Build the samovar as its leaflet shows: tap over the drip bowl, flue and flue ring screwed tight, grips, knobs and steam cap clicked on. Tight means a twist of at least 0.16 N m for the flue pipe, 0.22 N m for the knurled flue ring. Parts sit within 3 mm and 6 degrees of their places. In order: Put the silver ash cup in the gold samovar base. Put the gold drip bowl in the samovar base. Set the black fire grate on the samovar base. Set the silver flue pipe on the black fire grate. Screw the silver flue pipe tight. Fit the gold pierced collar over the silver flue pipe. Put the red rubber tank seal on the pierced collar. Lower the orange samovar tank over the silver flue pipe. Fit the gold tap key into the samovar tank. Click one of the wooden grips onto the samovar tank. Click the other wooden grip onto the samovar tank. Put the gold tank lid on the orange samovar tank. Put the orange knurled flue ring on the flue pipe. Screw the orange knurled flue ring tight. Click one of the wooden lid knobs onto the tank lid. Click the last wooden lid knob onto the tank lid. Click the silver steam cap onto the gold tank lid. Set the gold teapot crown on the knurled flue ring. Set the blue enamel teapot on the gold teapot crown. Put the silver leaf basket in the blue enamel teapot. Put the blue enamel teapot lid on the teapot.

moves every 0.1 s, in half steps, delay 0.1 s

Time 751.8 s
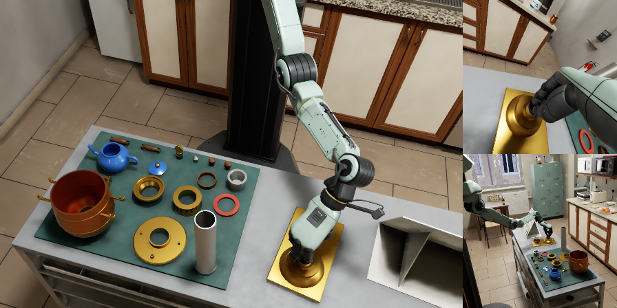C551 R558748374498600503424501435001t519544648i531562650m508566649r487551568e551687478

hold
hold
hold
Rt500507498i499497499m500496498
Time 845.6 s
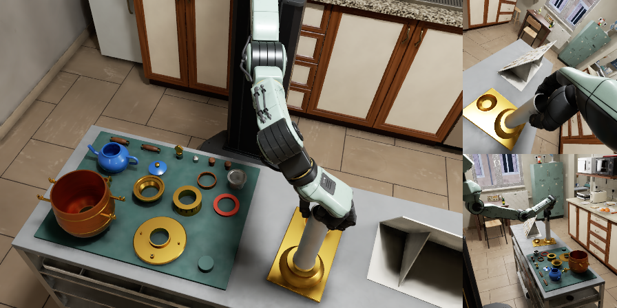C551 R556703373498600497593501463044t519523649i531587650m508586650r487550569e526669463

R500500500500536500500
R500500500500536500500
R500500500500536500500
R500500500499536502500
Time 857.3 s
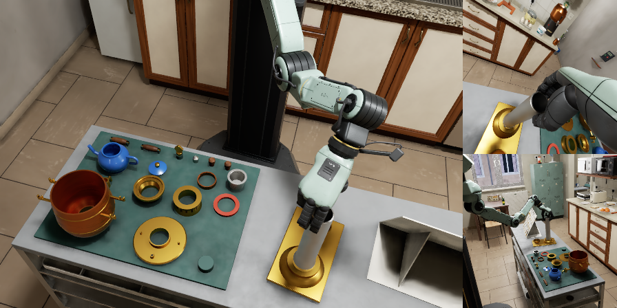C551 R556703375497600503437501422040t512526648i531586650m508582649r486551567e549683474

Rt502500500i500501500
R507500498t502500500i500501500m500499500
Rt502498500i500503500m500501499
Rt504495500i500506499m500506499r500499503
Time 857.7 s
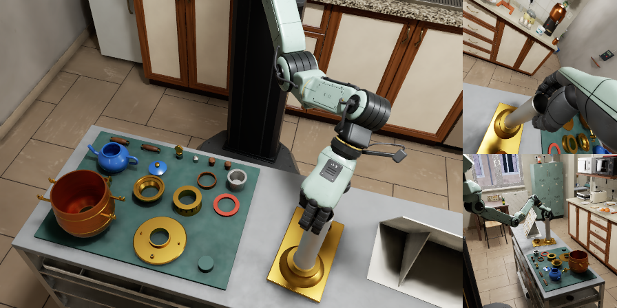C551 R557703374498600503437501423045t512523648i531588650m507585650r486551567e550682474

Rt506492501i500508500m501511500r501498507
Rt505491501i500509500m501515500r501497508
Rt503491500i500510500m501513500r501498508
Rt502494500m500507500
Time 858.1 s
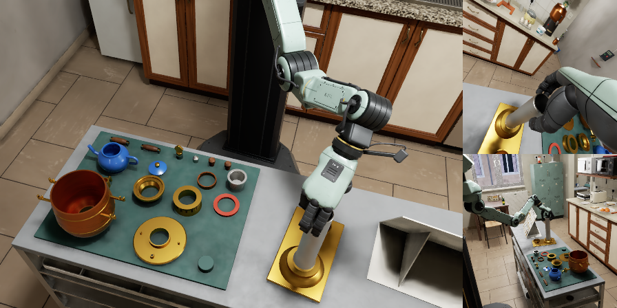C551 R558703374498600503437501423066t518514649i531598650m508599649r487548575e550682474

Ri500503500r500500503
hold
Rr500500501
hold
hold
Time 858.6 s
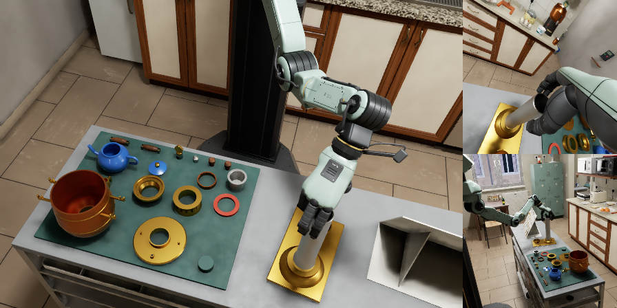C551 R558703374498600503437501423076t519509649i531603650m508604649r487548579e550682474

R499486502
R501468503
R502450501
R497440503
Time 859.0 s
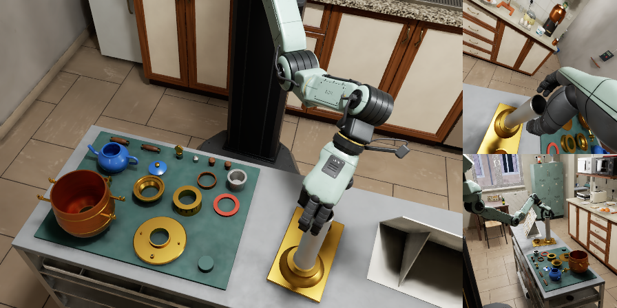C551 R558699375498600503437501423076t519509649i531603650m508604649r487548579e550681473

R482450513
R466468523
R454484530500502500500
R449494534500506500500
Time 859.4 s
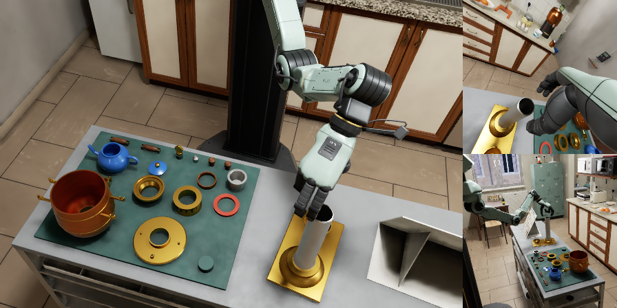C551 R551689379498600502436500423076t519509649i531603650m508604649r487548579e548681472

R447508533502512501500
R447520531502516501500
R447524533502518501500
R451520533502516501500
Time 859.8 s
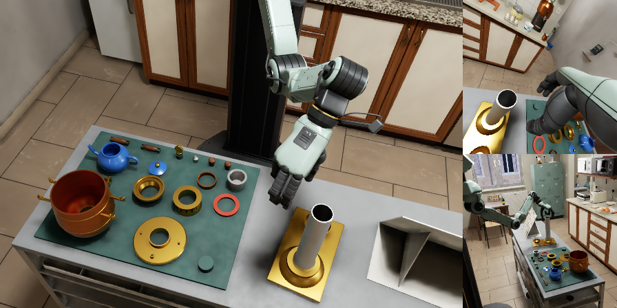C551 R540692387498600502428500430076t519509649i531603650m508604649r487548579e543688476

R464514523502512501500
R478510513
R492504505502504501500
hold
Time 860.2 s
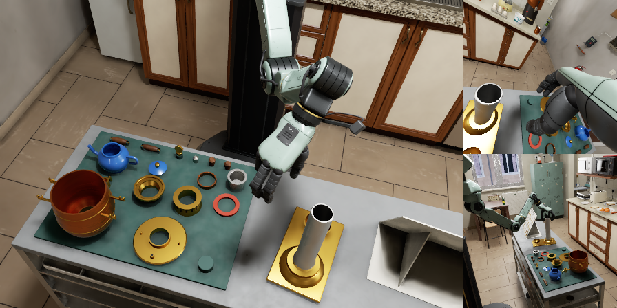C551 R534694390498600503424501435076t519509649i531603650m508604649r487548579e541690478

R503500499500500500500
hold
hold
Rt500498501i499504501m500494499
Rt500491501i496511501m499475489
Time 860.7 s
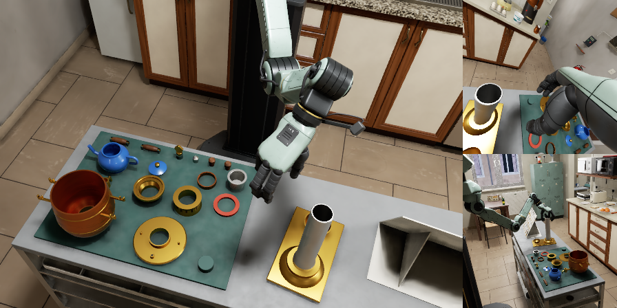C551 R534694390498600503424501435076t519509649i531603650m508604649r487548579e541690478

Rt500484500i493516500m499454464
Rt500482498i492513498m500459453
Rt500487498i493510497m501478456
Rm501494476
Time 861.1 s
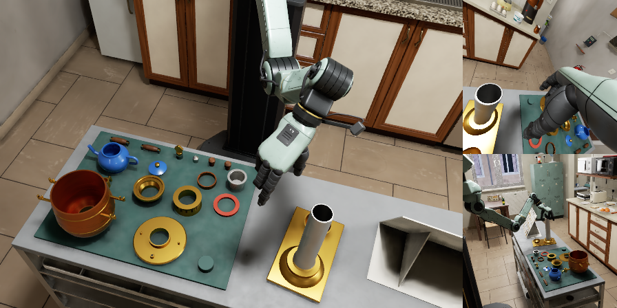C551 R534694390498600503424501435077t519493649i524619650m507559615r487548579e541690478

hold
Rm500499496
Rm500500498
hold
hold
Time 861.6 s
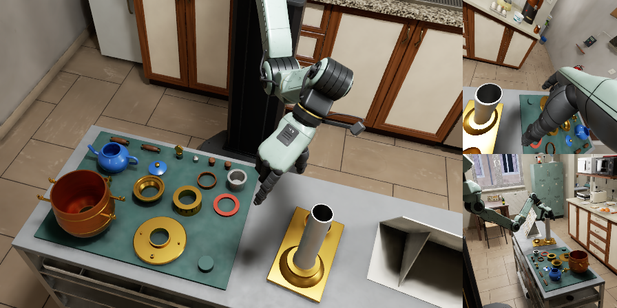C551 R534694390498600503424501435083t519487647i520625648m508553590r487548579e541690478

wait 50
R486510508496502499500t500505501i500496501
R472522517491506495500t500508501i500490502
R457536529486510491500t500508501
R444546534481512488500t500506500
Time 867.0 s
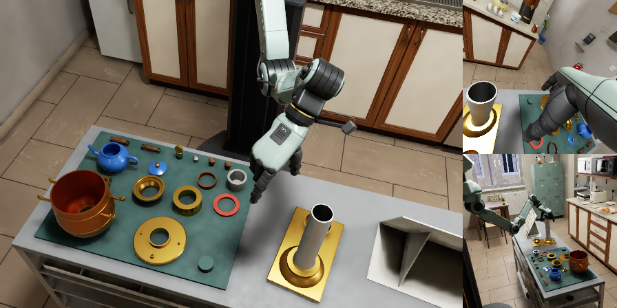C551 R529699393502600497421500438071t520495649i520616650m508553590r487548579e537697483

R438552534482514487500t500507501i500493501m500500499r500500499
R436552534482514487500t500501500i500499500m501500500r500500501
R435552535481514488500
R435554537481514488500m500500501r500500501
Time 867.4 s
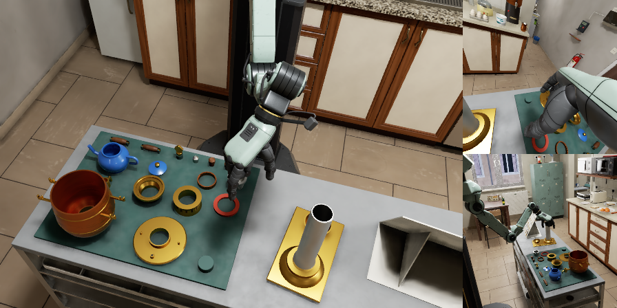C551 R517709399510598483416499446065t520499649i520612650m508553589r487548580e530707494

R438552541482514487500
R439550543482514487500
R441550542478514490500
R442552540476514489500
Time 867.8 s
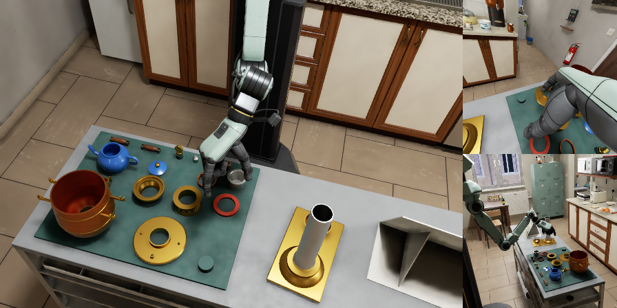C551 R504720407517593468411501455067t520497649i520614650m508553590r487548580e523718512

R446552542474514490500
R448552542474514490500
R446554542474514490500
R442554540471514491500
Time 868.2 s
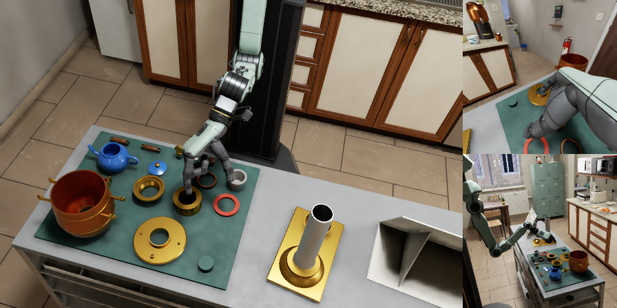C551 R490733416520582446406501465067t520497649i520614650m508553590r487548580e522726538

R439558541471516491500
R444560541476514491500
R462568528485508494500
R477572515494504500500
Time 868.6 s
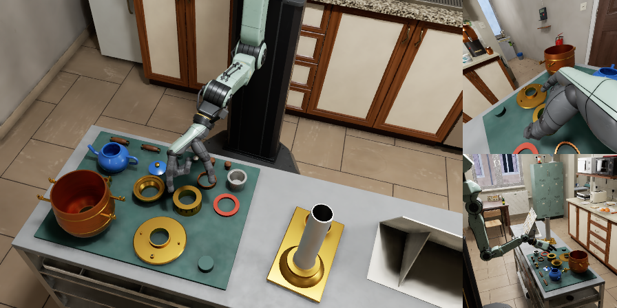C551 R479746424520570431404502473067t520497649i520614650m508553590r487548580e525727554

R490558505
R497536501
R500516500
hold
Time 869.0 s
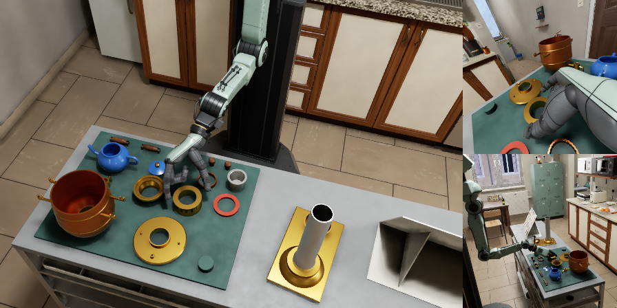C551 R478755424519569431403501474067t520497649i520614650m508553590r487548580e526727555

hold
R498504499
R499508497
R499510497
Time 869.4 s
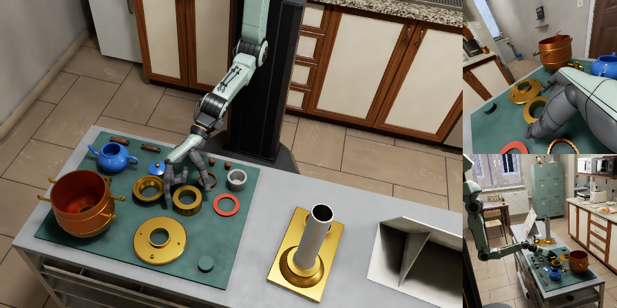C551 R477756424519570431403501474067t520497649i520614650m508553590r487548580e526727555

R498514499
R497516501
R499516502
R500512500
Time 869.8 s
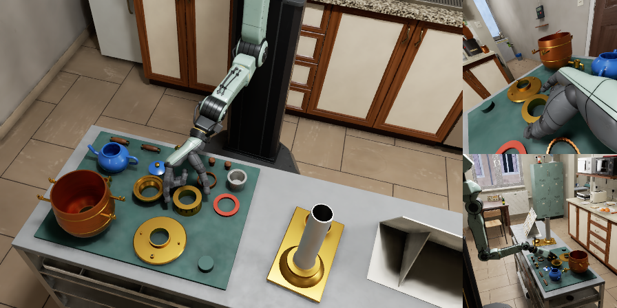C551 R477759424519570431403501474067t520497649i520614650m508553590r487548580e526727555

R499506497
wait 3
Rt500503500i500497500
Rt500505500i500496500
Ri500496500
Rt500504500i500496500
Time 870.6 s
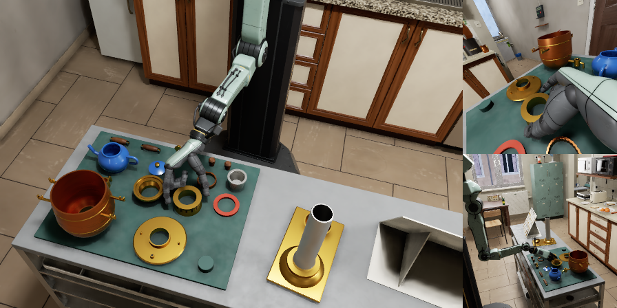C551 R477760424519570431403501474062t520501649i520611650m508553590r487548580e526727555

Rt500504500i500496500
Rt500504500i500496500
Rt500504500i500496500
Rt499500500i500496500
Ri500496500
Rt500503500i500497500m500500499r500500499
Rt500510500i500492500m500500497r500501497
Rt501516500i501486500m500499496r500500496
Rt501516500i501486500m500500496r500500496
